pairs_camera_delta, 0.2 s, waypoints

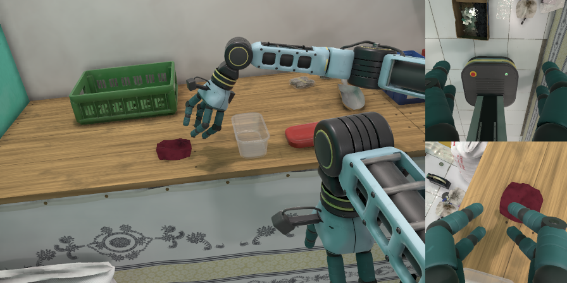R -42 -36 981, -47 78 41, -44 -61 66, 30, tips 19 -24 131, 19 23 131, -19 23 131, -19 -23 131. L 177 190 542, 9 85 52, -7 -52 85, 112, tips 19 66 131, 19 -66 131, -19 -66 131, -19 66 131. Camera 581, -9 -85 -52

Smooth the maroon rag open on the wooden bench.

R: position x=-51 y=-6 z=+41 rotation rx=-4.3 ry=+24.1 rz=+21.2 grip=+1 | L: position x=+0 y=+0 z=+0
